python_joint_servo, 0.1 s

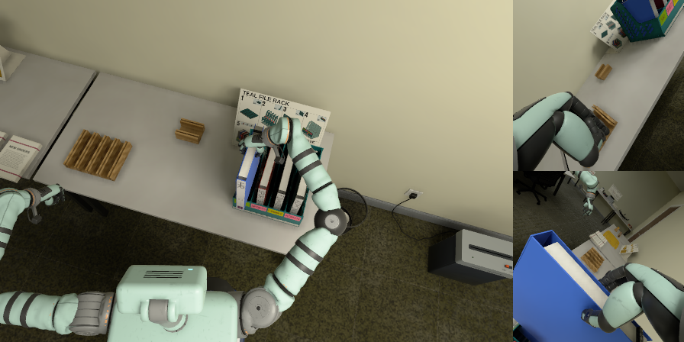R joints 105 67 -79 74 -71 88 109, 537 -193 489, 1 3 -100, 26 97 3, 26, tips 13 22 104, 18 60 105, 4 61 104. L joints -4 91 11 96 128 -70 -11, 420 486 313, 0 0 -100, -86 51 0, 0, tips 18 -37 67, 15 -40 105, 6 -37 62. Torso joints 301. Base. Camera -25 -162 1523, 43 -4 -90, 1 -100 5
right.servo_j([1.826, 1.163, -1.381, 1.293, -1.246, 1.530, 1.907])
right.gripper.move(0.026)
right.move_thumb(0.013, 0.022, 0.104)
right.move_index(0.018, 0.060, 0.105)
right.move_middle(0.004, 0.061, 0.104)
left.servo_j([-0.070, 1.586, 0.187, 1.676, 2.235, -1.220, -0.183])
left.gripper.move(0.000)
left.move_thumb(0.018, -0.037, 0.067)
left.move_index(0.015, -0.040, 0.105)
left.move_middle(0.006, -0.037, 0.062)
torso.move(0.301)
base.move(0.000, 0.000, 0.000)

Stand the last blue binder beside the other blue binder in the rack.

right.servo_j([1.800, 1.124, -1.389, 1.224, -1.247, 1.530, 1.858])
right.gripper.move(0.012)
right.move_thumb(0.016, 0.046, 0.094)
right.move_index(0.017, 0.045, 0.100)
right.move_middle(0.004, 0.051, 0.101)
left.servo_j([-0.072, 1.585, 0.188, 1.676, 2.235, -1.220, -0.184])
left.move_thumb(0.017, -0.037, 0.068)
